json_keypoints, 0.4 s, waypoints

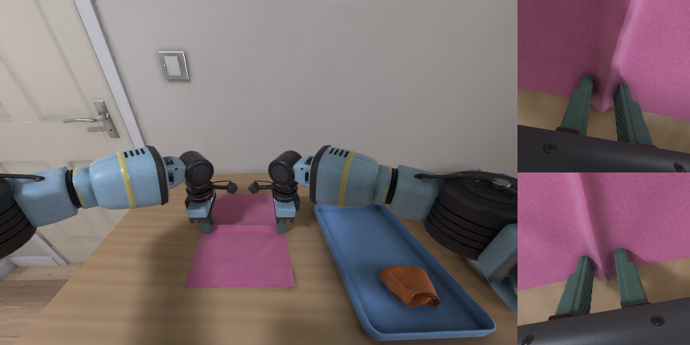R 609 -68 774, 0 0 -100, 100 1 0, 23. L 608 155 774, 0 0 -100, -100 -1 0, 23. Base. Head 0 32. Camera 242 0 1197, 85 0 -53, 0 -100 0
{"right": {"points": [609.0, -68.3, 893.6, 587.4, -68.2, 773.6, 630.4, -68.0, 773.6]}, "left": {"points": [608.0, 155.3, 893.6, 586.3, 154.5, 773.6, 629.4, 155.0, 773.6]}, "base": [0.0, 0.0, 0.000], "head": [0.000, 0.559]}

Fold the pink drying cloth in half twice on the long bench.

{"right": {"points": [608.9, -68.3, 889.6, 591.6, -68.2, 769.6, 626.1, -68.0, 769.6]}, "left": {"points": [607.8, 156.1, 888.6, 590.5, 155.4, 768.6, 625.0, 155.8, 768.6]}, "base": [0.0, -0.2, 0.000]}
